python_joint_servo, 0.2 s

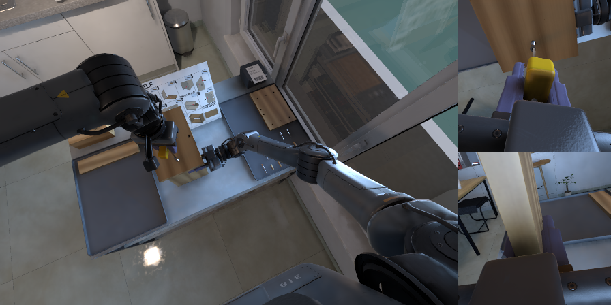R joints 37 14 -71 42 -36 58 10, 460 44 196, 0 100 1, 100 0 -1, 20. L joints 108 18 -110 102 -72 14 147, 461 60 437, 0 0 -100, -43 -90 0, 26. Torso joints 660. Base. Camera 209 -21 965, 30 -13 -94, -40 -92 0
right.servo_j([0.638, 0.250, -1.240, 0.733, -0.624, 1.016, 0.180])
right.gripper.move(0.020)
left.servo_j([1.889, 0.307, -1.920, 1.773, -1.262, 0.245, 2.574])
left.gripper.move(0.026)
torso.move(0.660)
base.move(0.000, 0.000, 0.000)

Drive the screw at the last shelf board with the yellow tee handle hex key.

right.servo_j([0.640, 0.252, -1.239, 0.738, -0.627, 1.007, 0.183])
right.gripper.move(0.000)
left.servo_j([1.892, 0.312, -1.918, 1.778, -1.266, 0.247, 2.572])
left.gripper.move(0.000)
